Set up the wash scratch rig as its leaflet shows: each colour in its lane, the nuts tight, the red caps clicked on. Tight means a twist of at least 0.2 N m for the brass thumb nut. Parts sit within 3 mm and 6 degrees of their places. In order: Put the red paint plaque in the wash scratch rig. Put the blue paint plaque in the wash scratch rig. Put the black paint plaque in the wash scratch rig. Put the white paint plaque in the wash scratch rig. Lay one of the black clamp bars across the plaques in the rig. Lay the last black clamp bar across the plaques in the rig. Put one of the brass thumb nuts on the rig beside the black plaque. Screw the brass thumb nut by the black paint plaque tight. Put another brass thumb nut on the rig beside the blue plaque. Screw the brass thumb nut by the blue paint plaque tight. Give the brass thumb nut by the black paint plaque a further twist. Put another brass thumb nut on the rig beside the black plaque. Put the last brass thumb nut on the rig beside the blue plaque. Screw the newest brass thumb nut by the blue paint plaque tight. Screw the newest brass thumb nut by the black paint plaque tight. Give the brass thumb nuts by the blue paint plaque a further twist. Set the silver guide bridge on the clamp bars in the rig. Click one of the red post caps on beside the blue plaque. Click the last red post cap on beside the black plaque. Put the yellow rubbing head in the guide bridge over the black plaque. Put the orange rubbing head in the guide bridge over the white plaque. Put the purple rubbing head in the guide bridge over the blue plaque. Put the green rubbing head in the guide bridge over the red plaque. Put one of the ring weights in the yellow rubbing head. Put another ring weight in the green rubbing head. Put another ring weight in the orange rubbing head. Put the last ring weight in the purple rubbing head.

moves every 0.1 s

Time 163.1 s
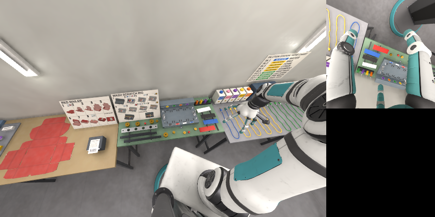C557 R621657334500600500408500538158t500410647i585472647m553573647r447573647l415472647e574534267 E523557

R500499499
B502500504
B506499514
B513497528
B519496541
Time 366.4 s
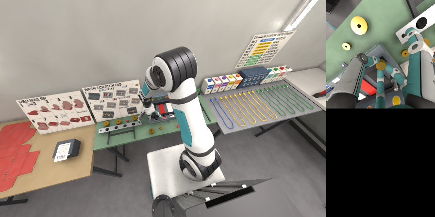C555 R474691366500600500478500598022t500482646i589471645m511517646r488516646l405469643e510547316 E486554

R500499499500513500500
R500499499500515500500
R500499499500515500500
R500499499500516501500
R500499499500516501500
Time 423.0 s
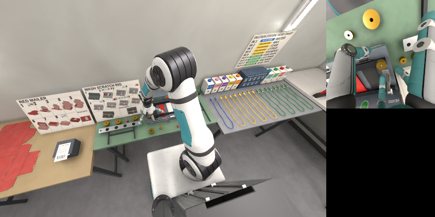C555 R474691367500600499449501586081t500452646i613463629m528539647r477543647l388464629e510547316 E486554

R501499500500519500500r503504499
R502499499500515500500r497498500
Rr494495500
Rr493494500
hold
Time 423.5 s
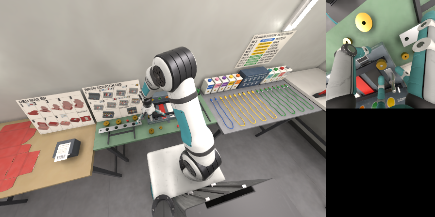C555 R474691367500600499465501594081t500452646i613463629m528539647r473541647l388464629e510547316 E486554

hold
Rt500503500m498497500r501497500
Rt500505500m497496500r503496500
Rm497496500
Rt500505500m497496500r503496500
Rt500505500m497496500r503496500
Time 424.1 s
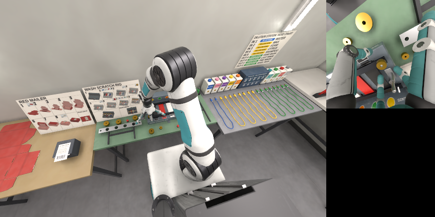C555 R474691367500600499465501594071t500457646i613463629m526535647r474535646l388464629e510547316 E486554

Rm497496500r503496500
Rt500504500m497496500r503496500
Rt500504500m497496500r503496500
Rt500504500m497496500r503496500
Rt500504500m497496500r503496500
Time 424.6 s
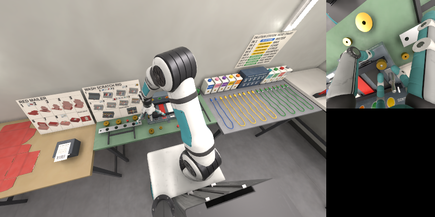C555 R474691367500600499465501594057t500464646i613463629m521529647r479529646l388464629e510547316 E486554

Rt500504500m497496500r503496500
Rt500504500m497496500r503496500
Rt500504500m497496500r503496500
Rt500504500m497496500r503496500
Rt500504500m497496500r503496500
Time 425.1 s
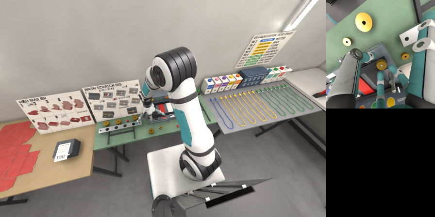C555 R474691367500600499465501594044t500470646i613463629m517524647r483524646l388464629e510547316 E486554

Rt500504500m497496500r503496500
Rt500504500m497496500r503496500
Rt500504500m497496500r503496500
Rt500504500m497496500r503496500
Rt500504500m497496500r503496500
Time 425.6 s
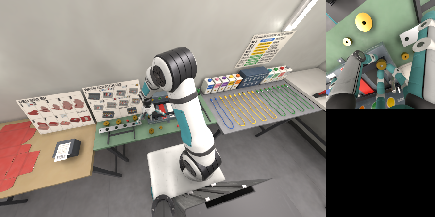C555 R474691367500600499465501594031t500476646i613463629m514518647r487518647l388464629e510547316 E486554

Rt500504500m499499499r503496500
Rt500504500r503496500
Rt500504500m500500499r503496500
Rt500504500r500500499
Rt500501500r502498499
Rt500504498i499501501m497496498r503495497l501500501
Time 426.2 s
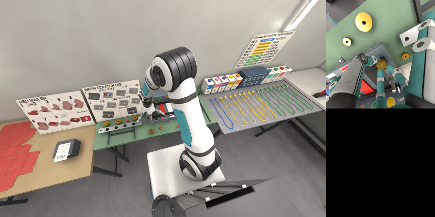C555 R474691367500600499465501594025t500481647i613463629m513518647r489516647l388464629e510547316 E486554

Rt500507496i495502504m495493497r505492496l503501503
Rt500506496i492503507m496494497r505493496l506502505
Rt500505497i492503506l506502505
Ri495502504l506502505
Ri498501502l506502505
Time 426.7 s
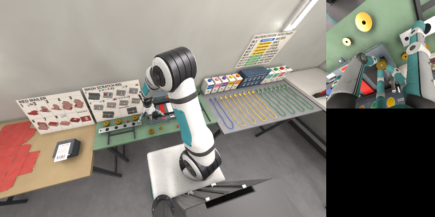C555 R474691367500600499465501594023t500482646i600468640m513517646r489515647l394466634e510547316 E486554

Rl506502504
Ri500500499l506502504
Rl506502504
Rt500506497i498500501m496494497r505493496l507502504
Rt500507496i494502503r505492495l507502504
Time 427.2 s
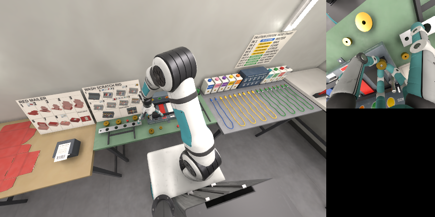C555 R474691367500600499465501594023t500482646i599468640m512517646r489515647l402468640e510547316 E486554

Rt500508496i493502504m495493496r506491495l507502504
Rl505502503
Ri495502502r506492495l504501502
R501498500i496501502
hold
Rt500507497m496494497r505493496
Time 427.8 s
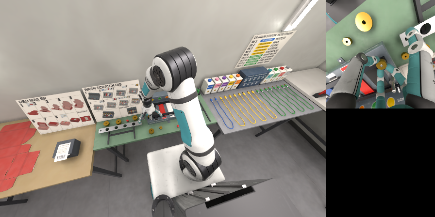C555 R474691367500600499465501594023t500481646i589471645m513517646r489515647l410471645e510547316 E486554

Rt500505498m497496498r504494497
hold
R501499499
Rt500506497
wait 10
R501499499500508500500
R501499499500523500500
R501499499500533501500
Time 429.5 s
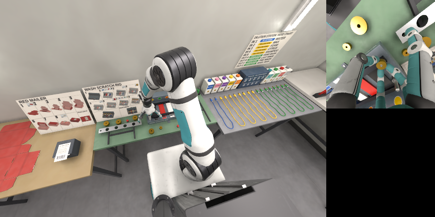C555 R474691367500600499486501599023t500481646i589471645m513517646r490515647l410471645e510547316 E486554

R501499498500536501500m496496497
R501499498500536500500t500507496m495495497r505492496
R500499499500536500500t500508495m494494496
R500499499500536500500r505491495
R501499499500535500500t500508496
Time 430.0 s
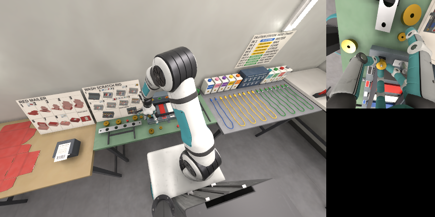C555 R474691366499600499552501585022t500482645i589471645m512516646r490515647l410471645e510547316 E486554

R500499499500535500500
R500498499500536500500
R501498499500536500500
R501499499500536500500
R501499499500536500500
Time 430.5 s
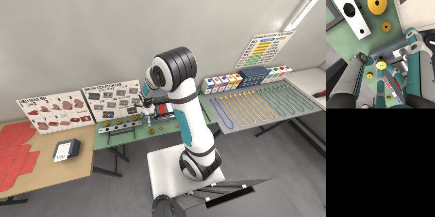C555 R474691366500600499594501534022t500481646i589471645m512516646r490514647l410471645e510547316 E486554

R500498499500536500500
R500498500500536500500
R501499500501536500500
R501499500501536500500
R500498500500536500500
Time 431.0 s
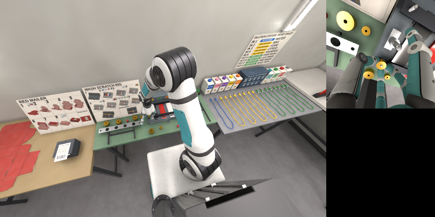C555 R473691366500600500595500467022t500481646i589471645m512516646r490514647l410471645e510547316 E486554

R500499500500528500500
R501499499500513500500
Rt500507497m496496498r504492496
Rt500505497m497497498r503493496
hold
Rt500503499m498498499r502497499
Rt500501500m499500500r500501500
Rt500499500m500501500
Rm501501500r500501500
Rr499501500
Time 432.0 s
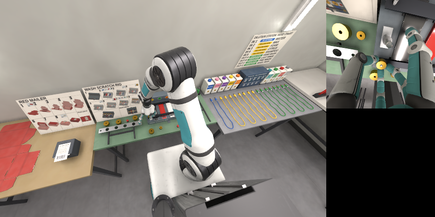C555 R473691366500600500587500451026t500479646i589471645m513518646r489516647l410471645e510547316 E486554

Rt500499500m501501500
Rt500495500i502500499m503504500r497504500l498500499
Rt500491500i512496493m505507500r494508500l489496494
Rt500489500i516495490m506509500r492510499l487496492
Rt500488500i516495490m507510500r492511499l487496492
Rt500488500i512496491m507511500r492511500l488496491
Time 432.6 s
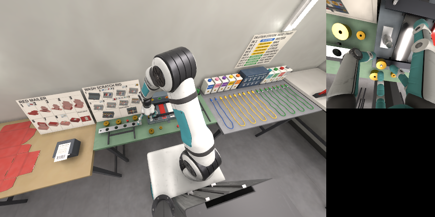C555 R473691366500600500587500451051t500466646i606466635m520527646r481526646l397467637e510547316 E486554

Rt500488500i509497493m508511500r492510500
Rt500489500m507511500r493510500l493498494
Rt500492500m506508500r494508500l495499496
Rt500495500i503499497m503504500
Rl498499498
